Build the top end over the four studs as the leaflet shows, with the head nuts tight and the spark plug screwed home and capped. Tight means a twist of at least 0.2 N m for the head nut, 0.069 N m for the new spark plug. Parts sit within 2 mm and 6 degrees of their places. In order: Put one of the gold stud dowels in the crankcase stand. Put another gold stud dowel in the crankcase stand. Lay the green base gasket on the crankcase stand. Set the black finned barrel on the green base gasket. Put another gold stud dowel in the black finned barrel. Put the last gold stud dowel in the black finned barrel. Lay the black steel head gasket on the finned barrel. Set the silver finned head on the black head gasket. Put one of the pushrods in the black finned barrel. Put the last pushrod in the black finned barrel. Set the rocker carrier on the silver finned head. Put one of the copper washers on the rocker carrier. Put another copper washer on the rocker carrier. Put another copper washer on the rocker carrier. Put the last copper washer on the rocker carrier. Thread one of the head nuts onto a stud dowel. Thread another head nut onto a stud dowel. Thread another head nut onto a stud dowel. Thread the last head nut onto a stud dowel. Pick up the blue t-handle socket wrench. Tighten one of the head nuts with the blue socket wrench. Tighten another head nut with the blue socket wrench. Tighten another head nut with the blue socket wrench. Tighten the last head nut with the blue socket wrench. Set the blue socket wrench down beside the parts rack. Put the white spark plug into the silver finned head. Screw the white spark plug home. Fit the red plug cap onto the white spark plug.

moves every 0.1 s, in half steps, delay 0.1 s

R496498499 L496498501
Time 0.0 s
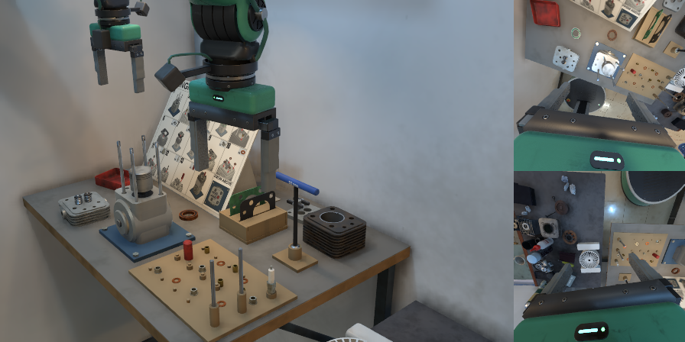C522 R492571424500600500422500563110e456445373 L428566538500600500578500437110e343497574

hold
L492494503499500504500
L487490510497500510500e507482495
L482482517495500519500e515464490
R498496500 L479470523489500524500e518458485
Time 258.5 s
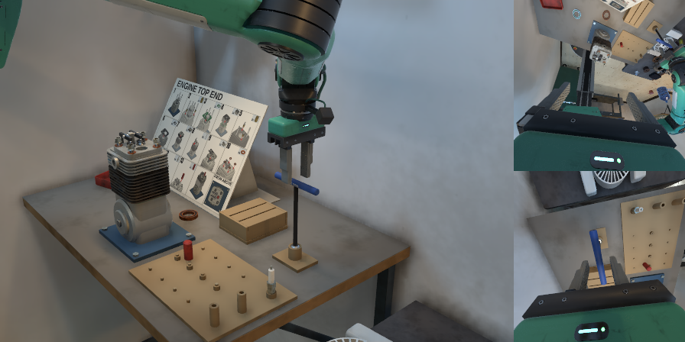C522 R519606504500600500422500437041e510514418 L458513579472583452579491439110e381458589

R496522499
R496510499
hold
hold
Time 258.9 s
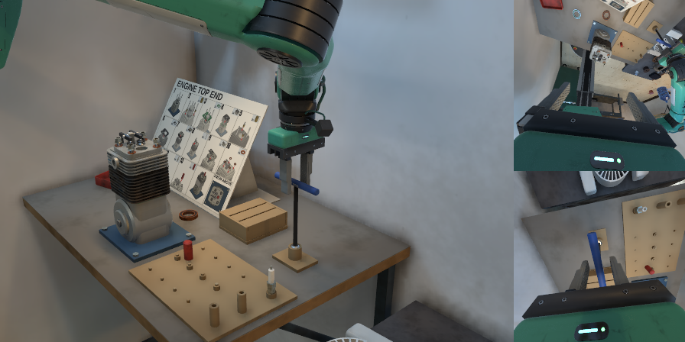C522 R519611504500600500422500437041e510517419 L458513579472583452579491439110e381458589

R498496500500500500460
hold
hold
R496498499
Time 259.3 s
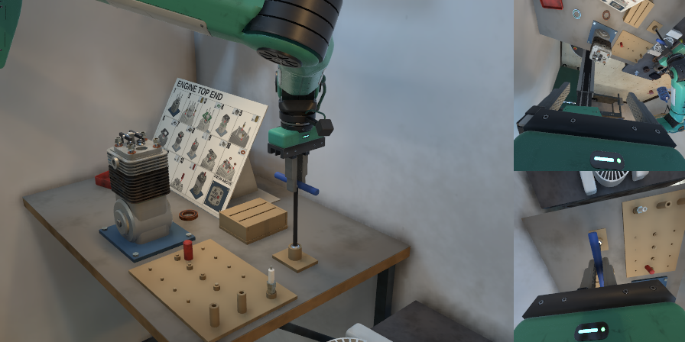C522 R519610504500600500422500437013e510517420 L458513579472583452579491439110e381458589

hold
hold
hold
R498484498
R498466498
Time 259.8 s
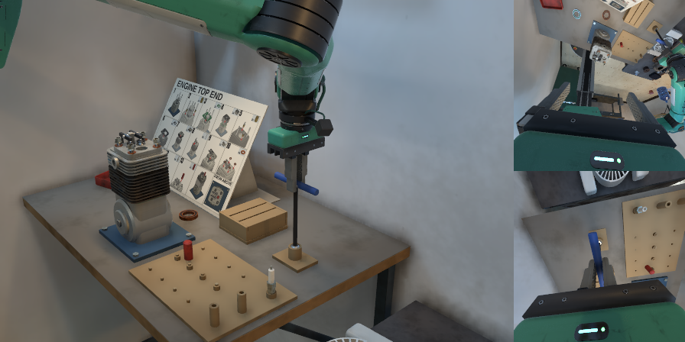C522 R519610504500600500422500437013e510517419 L458513579472583452579491439110e381458589

R496444499500498500500
R490430499500496500500
R477436505500484500500
R461448512500468500500
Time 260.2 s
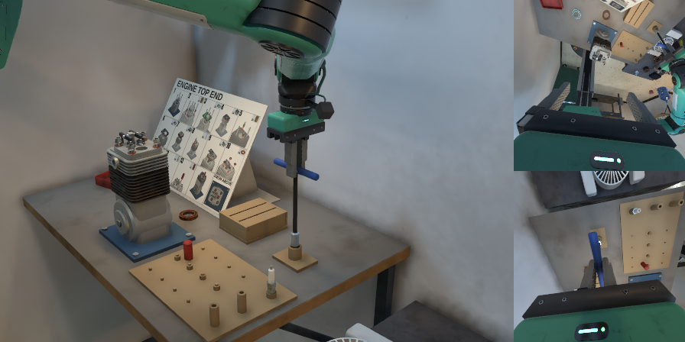C522 R519600504500600500423500436013e510513416 L458513579472583452579491439110e381458589

R442452520500450500500
R431448528500438500500
R424446531500432500500
R420444532500430500500e511492533
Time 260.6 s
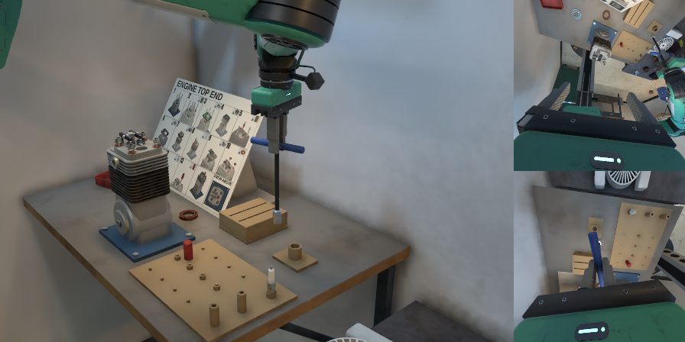C522 R508590508500600500449500414013e511511418 L458513579472583452579491439110e381458589

R418442532500428500500
R418442532500428500500
R419444530500428500500
R419444530500428500500
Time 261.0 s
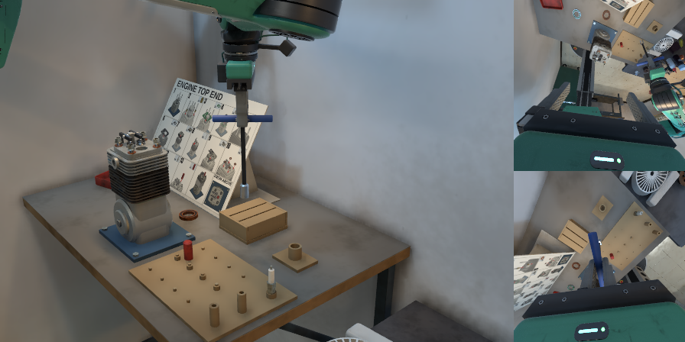C522 R489576516500600500508500400013e513510428 L458513579472583452579491439110e381458589

R419444528500428500500
R421442525500428502500
R421440525500428502500e507486566
R421440527500428500500e505484576
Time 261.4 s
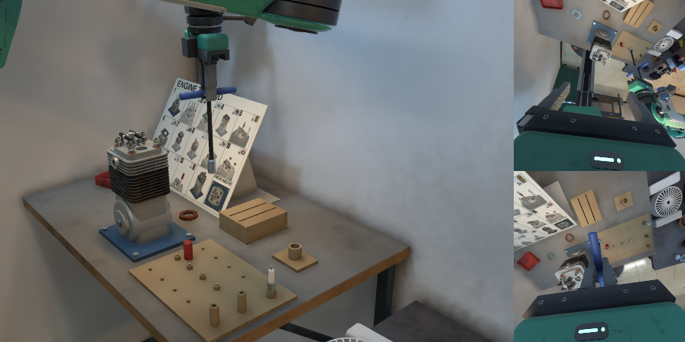C522 R474566521500600500553500415013e515509438 L458513579472583452579491439110e381458589

R419442530500428500500e502486583
R417446530500430500500e496486589
R427452526500436500500
R438456521500444500500
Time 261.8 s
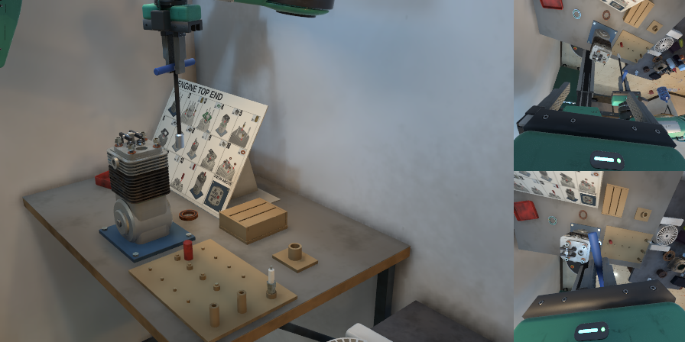C522 R457554527500600500589500455013e515506455 L458513579472583452579491439110e381457589

R452468515500458502500
R465482509500472500500
R478502503500486500500
R488516500500494500500
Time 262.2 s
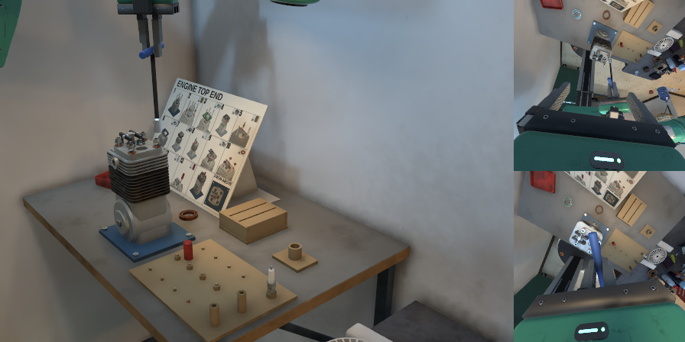C522 R447548531500600500599500487013e513504467 L458513579472583452579491439110e381457589

R494514499
hold
hold
hold
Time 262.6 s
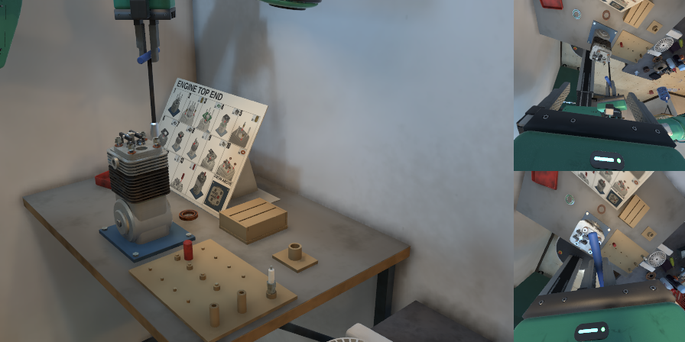C522 R446550531500600500599500490013e513505468 L458513579472583452579491439110e381457589

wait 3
R498498500
R498502500
R498506502
R498508502
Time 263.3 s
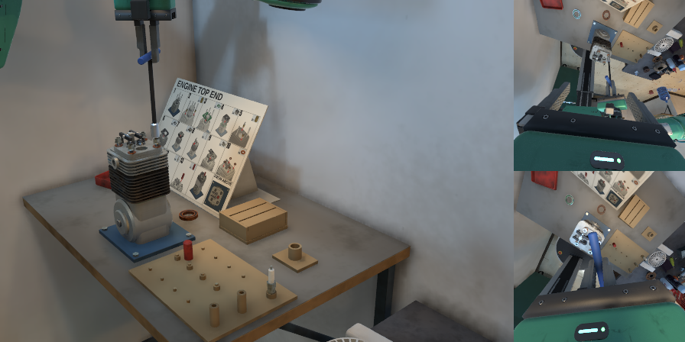C522 R446551531500600500599500490013e513505468 L458513579472583452579491439110e381457589

R498508500
R498508500
R498506500
R498506498
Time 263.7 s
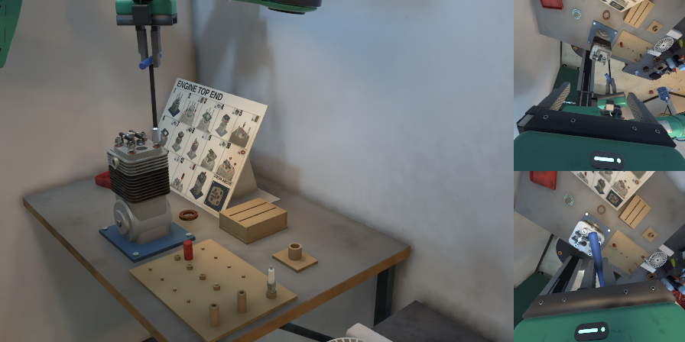C522 R446553532500600500599500490013e513507468 L458513579472583452579491439110e381457589

R496504499
hold
hold
hold
R498498500500548500500
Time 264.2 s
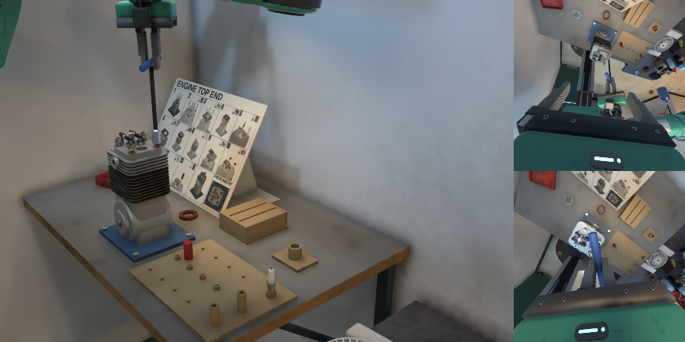C522 R446554531500600500599500489013e513507468 L458513579472583452579491439110e381457589

R496500499500598500500
R496500499502616498500
R496500499502616498500e500504500
R496500499500618500500
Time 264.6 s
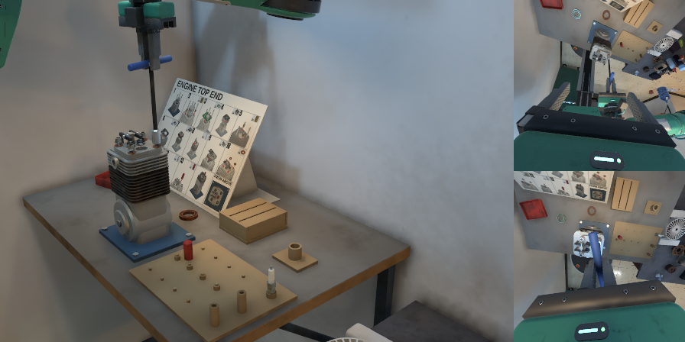C522 R446554531500600500578500437013e512509468 L458513579472583452579491439110e381457589

R496500501500618500500
R496500499502616500500
R496500499502616498500
R496500501502618498500
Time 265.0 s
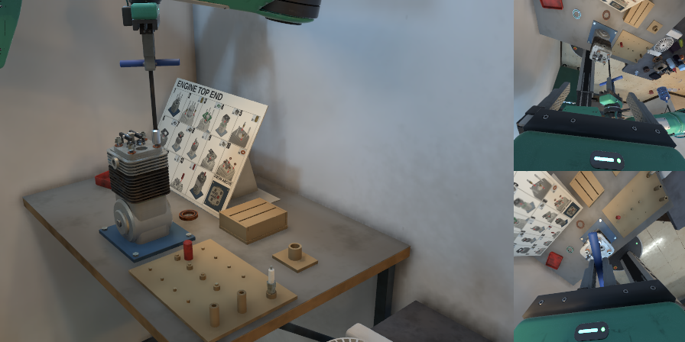C522 R446554531500600499501499400013e512511468 L458513579472583452579491439110e381458589

R496500501500618500500
R496500501500616500500
R496500501500616498500e498510502
R496500501500618498500
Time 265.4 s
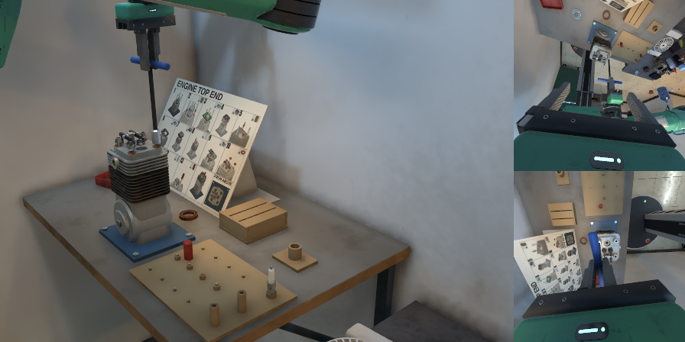C522 R446554531500600500424500436013e511514468 L458513579472583452579491439110e381458589

R496500501502618498500
R496500501502616500500
R496500503500616500500e500504500
R498502502500616500500e506480499
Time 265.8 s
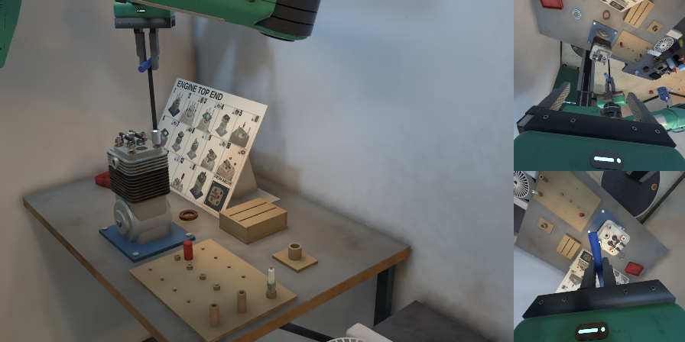C522 R446554531500600500402500518013e510517468 L458513579472583452579491439110e381458589

R498502500502618500500
R498502500502618498500
R496500501500616498500
R498500500500616500500e498512498
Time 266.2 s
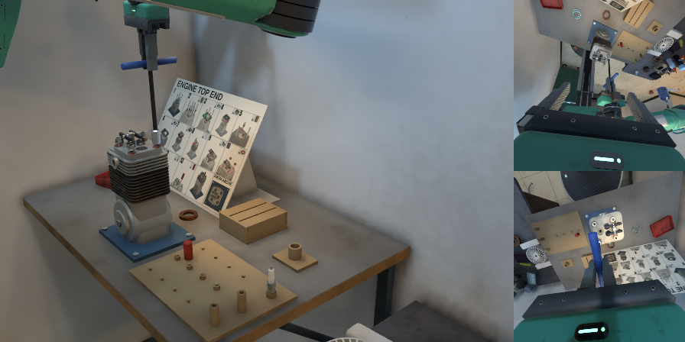C522 R446554532500600500461500592013e510517469 L458513579472583452579491439110e381458589

R498502500502610500514
R498502498502570500509
hold
hold
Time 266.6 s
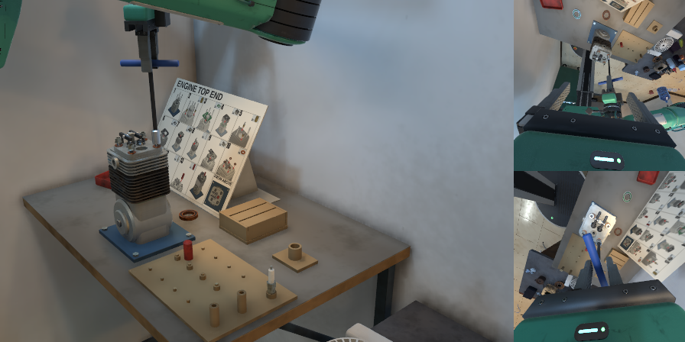C522 R446555532500600500522500598022e510518468 L458513579472583452579491439110e381458589

hold
hold
R498472498500450500540
R498452498500402500540e509448509
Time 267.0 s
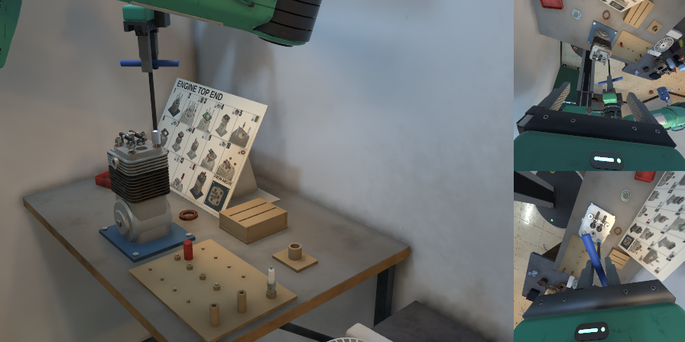C522 R446555532500600500523500597022e510518468 L458513579472583452579491439110e381458589

R496464499500384500540e511438507
R496486499500382498540e507462503
R496496499500380500540e500488502
R498498498500380500540
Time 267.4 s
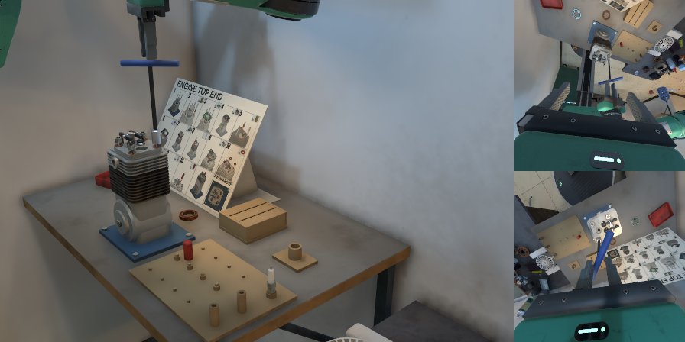C522 R446549531500600500446500584035e512508469 L458513579472583452579491439110e381457589

R498500500500382500533
R496500501500382500500
R496498501500380498500e501490504
R496498501500380498500
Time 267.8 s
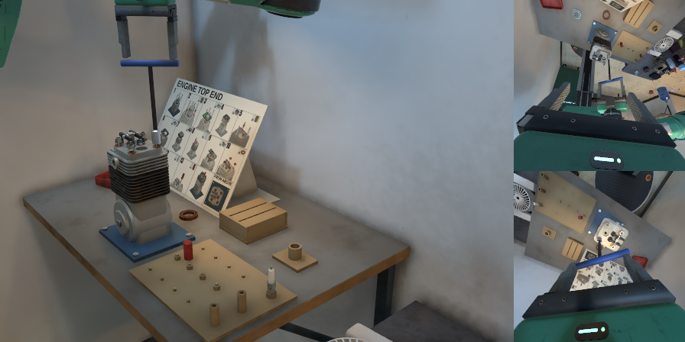C522 R446549531499600500400499500090e512507469 L458513579472583452579491439110e381457589

R496498499500382500500
R498498498500382500500
R500498498500382500500
R498498498500382500500e502488500
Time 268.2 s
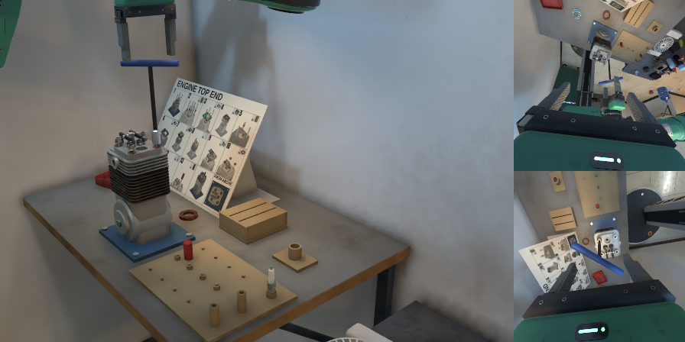C522 R446549532500600500429500429090e513506469 L458513579472583452579491439110e381457589

R496498499500382500500
R496498501500382498500
R496498501502380500500
R496498501502380500500
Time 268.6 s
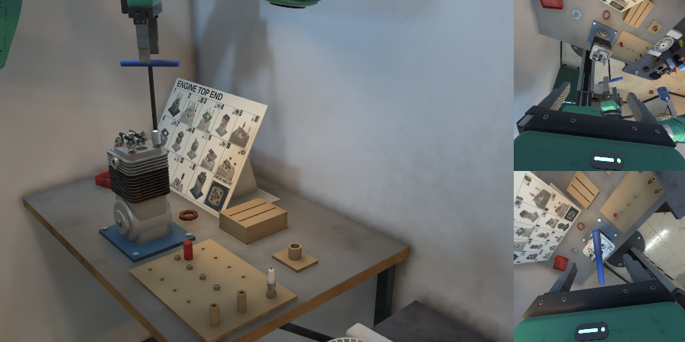C522 R446549532500600499511499401090e513504469 L458513579472583452579491439110e381458589

R498498498500382500500
R498496498500382500500e500490500
R496496501500382500500
R496498501500382500500
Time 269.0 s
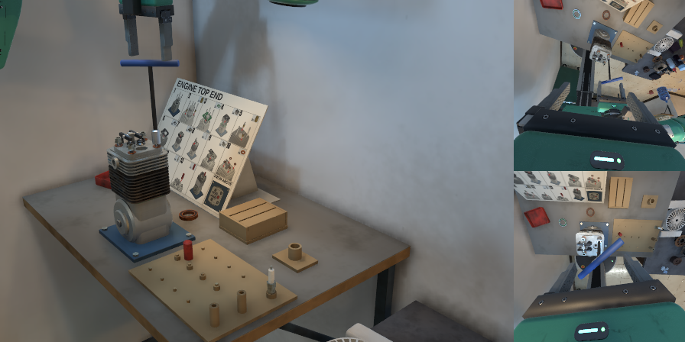C522 R446548532500600500590500456090e513503469 L458513579472583452579491439110e381457589

R496500499500382500500
R496502499502390500500
R498522498502430500500
R498540498500474500500
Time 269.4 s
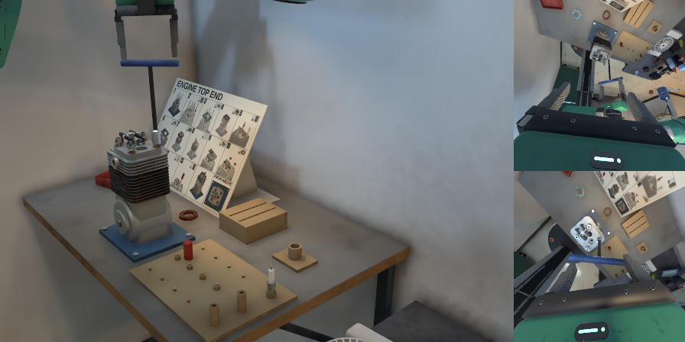C522 R446549531500600500596500529090e513503468 L458513579472583452579491439110e381458589

R496532499
hold
hold
hold
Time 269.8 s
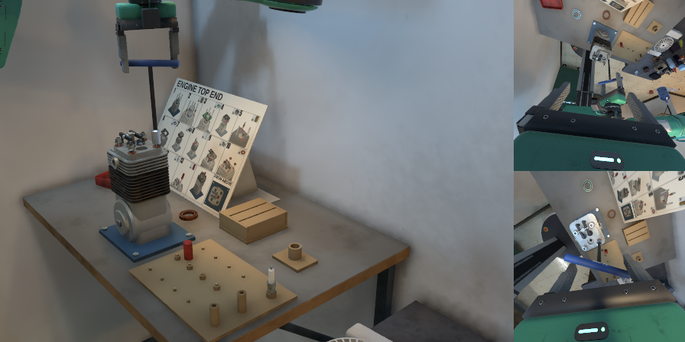C522 R446555531500600500592500540090e513506468 L458513579472583452579491439110e381458589

hold
R498498500500550498460e500498502
R498498500500600500460
R496498501500618500460
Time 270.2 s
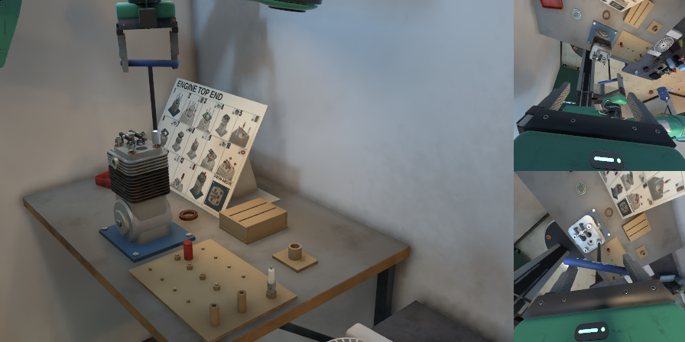C522 R446555531500600500600500505067e513506468 L458513579472583452579491439110e381457589

R496498499500618500460
R496498501500618500460
R498500500500618500500e496508503
R498500500500620500500
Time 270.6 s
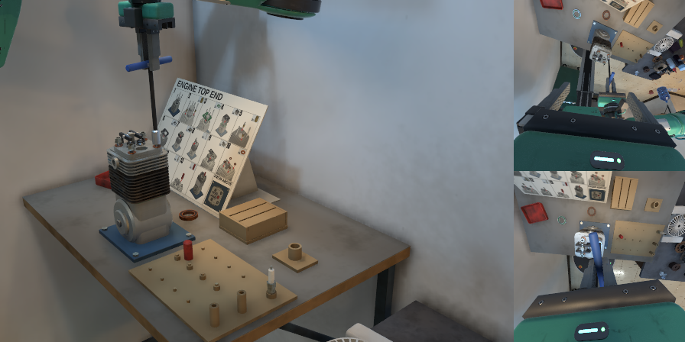C522 R446555532500600500575500433014e512509468 L458513579472583452579491439110e381457589

R496500499500620500500
R496500499500618500500
R496500501500618500500
R496500501500618500500e498508502
